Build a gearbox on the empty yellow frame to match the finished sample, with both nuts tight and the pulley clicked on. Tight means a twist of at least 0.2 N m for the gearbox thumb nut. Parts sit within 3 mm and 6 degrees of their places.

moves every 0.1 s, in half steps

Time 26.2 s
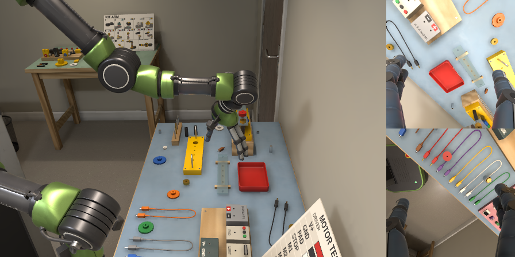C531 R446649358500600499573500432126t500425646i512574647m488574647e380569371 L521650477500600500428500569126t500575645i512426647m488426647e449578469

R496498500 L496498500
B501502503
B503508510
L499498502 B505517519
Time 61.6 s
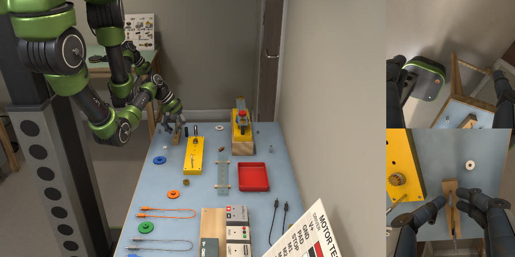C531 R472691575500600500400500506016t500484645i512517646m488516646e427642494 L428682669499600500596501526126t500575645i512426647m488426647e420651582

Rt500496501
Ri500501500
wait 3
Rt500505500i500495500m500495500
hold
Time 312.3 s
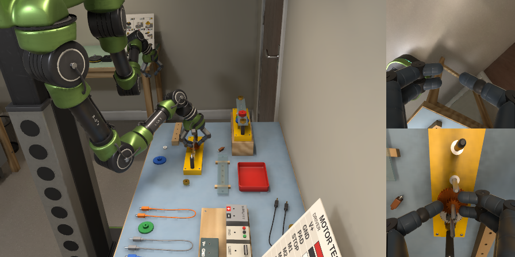C531 R495697550498600501400498491020t500481630i512518631m488518631e430655478 L435675698500600500589500546022t500520630i512481630m488481631e421649608

R496422498
R498404495
R498408471498510499500
R498426440498520499500
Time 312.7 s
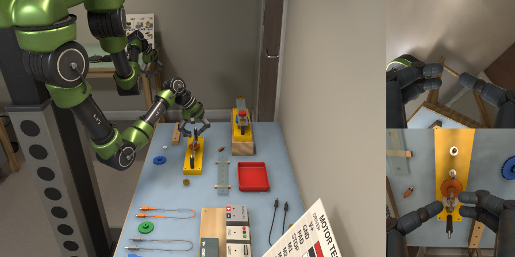C531 R495682549499600501400499493020t500481630i512518631m488518631e431655479 L435675698500600500589500546022t500520630i512481630m488481631e421649608

R498454411497532501500
R497476394499538502500
R497490385499542502500
R494496381498542499500
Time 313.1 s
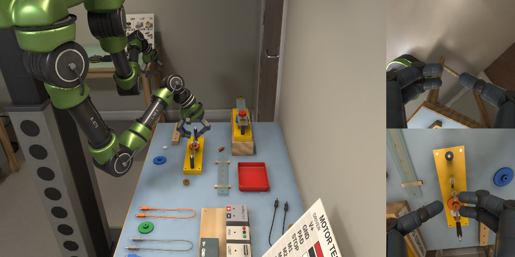C531 R495676532499600502401498513020t500481630i512518631m488518631e429657473 L435675698500600500589500546022t500520630i512481630m488481631e421649608

R492500380498542499500
R491502378498542499500
R491504378497540501500
R490508380497540501500
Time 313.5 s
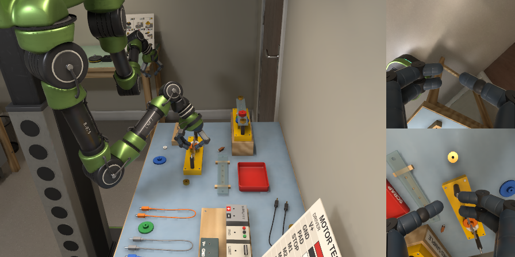C531 R494677512499600502407499538020t500481630i512518631m488518631e423659463 L435675698500600500589500546022t500520630i512481630m488481631e421649608

R488514381497538501500
R486520384498538499500
R484522383498538499500
R480520382498538499500
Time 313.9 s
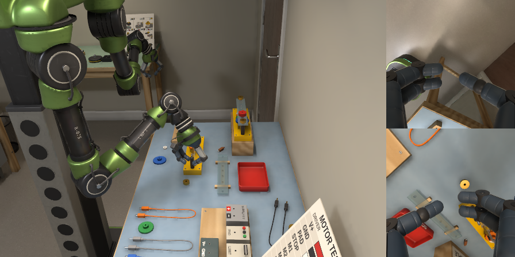C531 R491680491499600501419499558020t500481630i512518631m488518631e415660454 L435675698500600500589500546022t500520630i512481630m488481631e421649608

R473520383498538499500
R465520388498536499500
R455522395498536499500
R446524401497536501500
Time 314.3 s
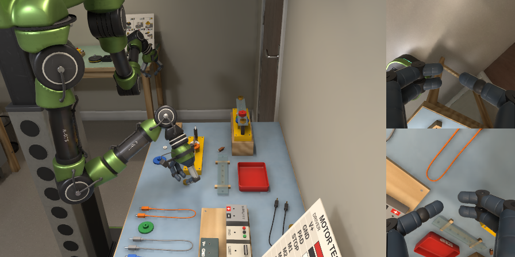C531 R486683472500600501433499575020t500481630i512518631m488518631e403659448 L435675698500600500589500546022t500520630i512481630m488481631e421649608

R432526408497536501500
R420524418498536499500
R408524431498534499500
R402524441498532499500
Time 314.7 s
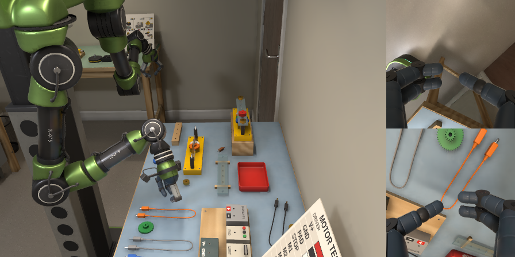C531 R473688457500600501451499587020t500481630i512518631m488518631e387655443 L435675698500600500589500546022t500520630i512481630m488481631e421649608

R399530446497528501500
R404540450497526501500
R427552463500520500500
R451558478500514500500
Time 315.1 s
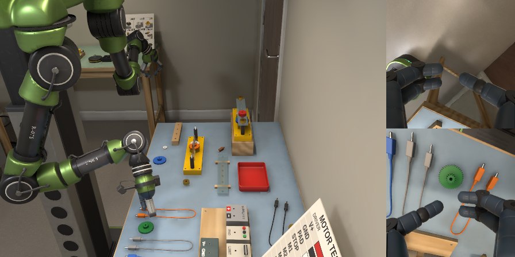C531 R457694449500600500466500594020t500481630i512518631m488518631e370648439 L435675698500600500589500546022t500520630i512481630m488481631e421649608

R476554489
R491542496
R497526497
hold
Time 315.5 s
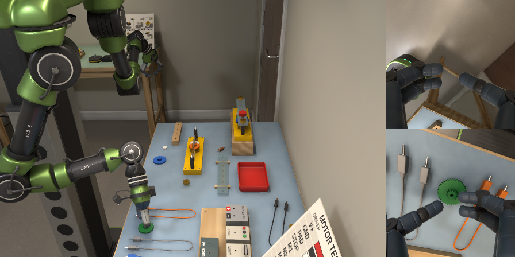C531 R454702448500600500468500595020t500481630i512518631m488518631e367646438 L435675698500600500589500546022t500520630i512481630m488481631e421649608

hold
hold
R501508498
R501514498
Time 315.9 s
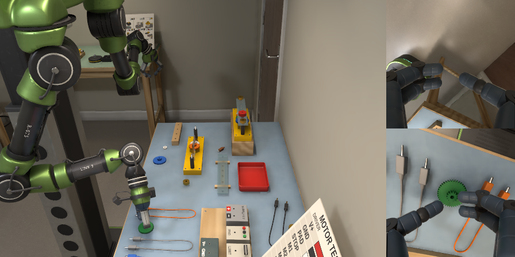C531 R454703448500600500468500595020t500481630i512518631m488518631e367646438 L435675698500600500589500546022t500520630i512481630m488481631e421649608

R500520500
R500522500
R500522500
R498518499
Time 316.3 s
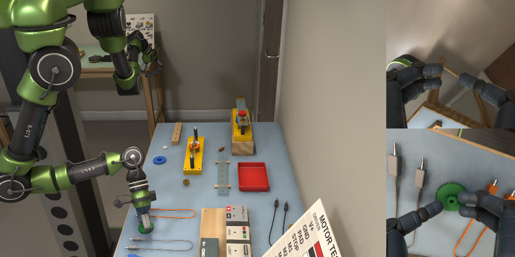C531 R454707448500600500468500595020t500481630i512518631m488518631e367646438 L435675698500600500589500546022t500520630i512481630m488481631e421649608

R499514497
R499508497
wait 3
R499502497
hold
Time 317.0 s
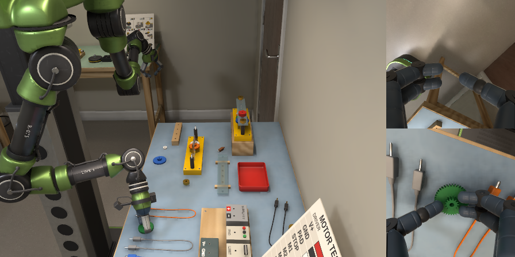C531 R454708448500600500468500595020t500481630i512518631m488518631e367646438 L435675698500600500589500546022t500520630i512481630m488481631e421649608

R499504497
hold
Rt500499500
R501504498t500499500
hold
R501502498
hold
hold
Rt500498501
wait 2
Rt500504501i500495500m500495500
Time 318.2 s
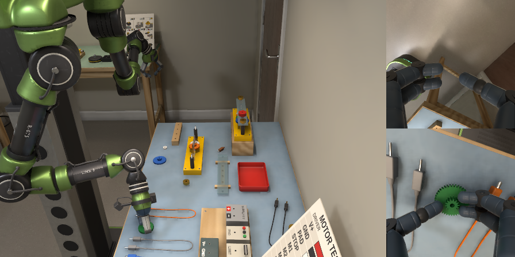C531 R454709448500600500468500595020t500481629i512518631m488518631e367646438 L435675698500600500589500546022t500520630i512481630m488481631e421649608

hold
Rt500505500i500495500m500495500
R498502499t500505500i500495500m500495500
Rt500505500i500495500m500495500
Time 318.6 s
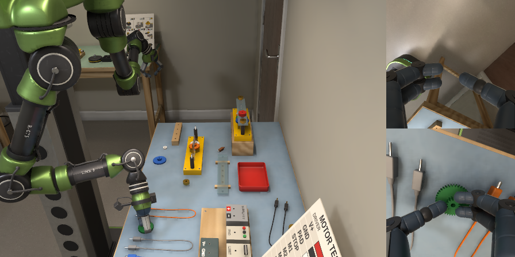C531 R454709448500600500468500595008t500487629i512512631m488513631e367646438 L435675698500600500589500546022t500520630i512481630m488481631e421649608

Rt500505500i500500499m500500499
Rt500500499i500499499m500498499
Rt500502498i500497498m500497498
Rt500502498i500495498m500495498
Ri500496498
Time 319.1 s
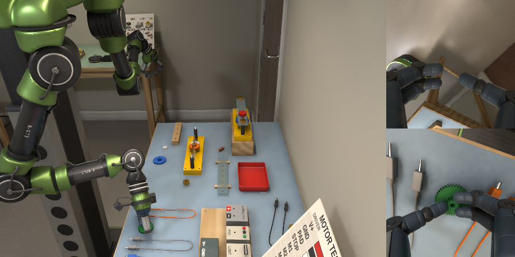C531 R454709448500600500468500595007t500488629i512512631m488512631e367646438 L435675698500600500589500546022t500520630i512481630m488481631e421649608

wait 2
R501496498
R501492498
R501486498
R500482500
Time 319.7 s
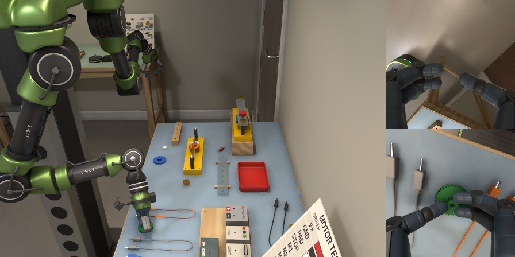C531 R454708448500600500468500595007t500488629i512512631m488512631e367646438 L435675698500600500589500546022t500520630i512481630m488481631e421649608

R498478499
R499478497
R499480497
R501482498
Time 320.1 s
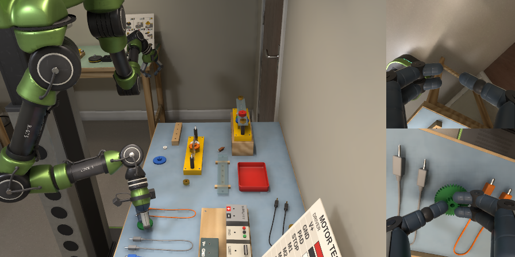C531 R454704448500600500468500595007t500488629i512512631m488512631e367646438 L435675698500600500589500546022t500520630i512481630m488481631e421649608

R501488498
hold
hold
hold
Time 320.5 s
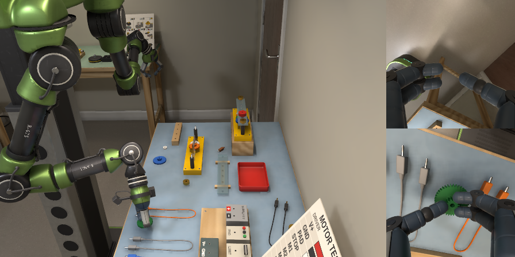C531 R454702448500600500468500595007t500488629i512512631m488512631e367646438 L435675698500600500589500546022t500520630i512481630m488481631e421649608

R509486500
R520470500
R536450503500498500500
R551438509500492500500
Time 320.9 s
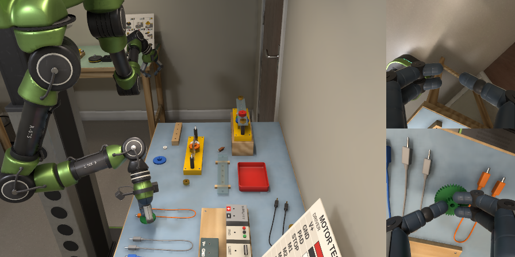C531 R458697448500600500468500595007t500488629i512512631m488512631e369648439 L435675698500600500589500546022t500520630i512481630m488481631e421649608

R565442520500482500500
R578456531502474501500
R586468538502468501500
R590474543502464501500
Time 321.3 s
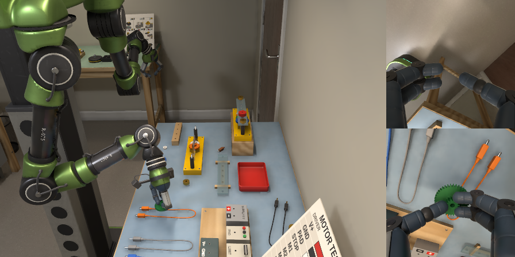C531 R471689454500600500453499588007t500488629i512512631m488512631e382654443 L435675698500600500589500546022t500520630i512481630m488481631e421649608

R592476545501462498500
R589476546501462498500
R575476553501462498500
R557476563503460499500
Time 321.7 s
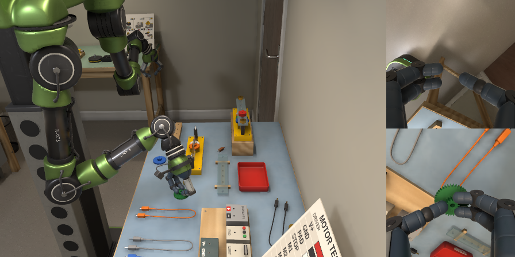C531 R486685463500600500434500575007t500488629i512512631m488512631e397658447 L435675698500600500589500546022t500520630i512481630m488481631e421649608

R536478575503460499500
R522480584503460499500
R513484589500460500500
R510486590502458501500
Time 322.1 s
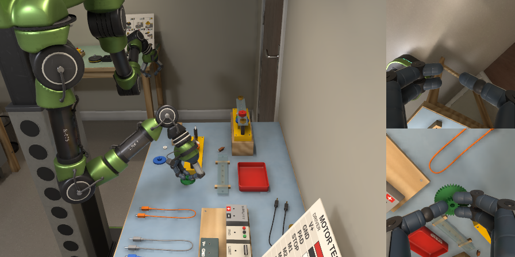C531 R490682478499600500418499557007t500488629i512512631m488512631e406660449 L435675698500600500589500546022t500520630i512481630m488481631e421649608

R512484591502458501500
R512484591503460499500
R514484592503460499500
R514486592502460501500
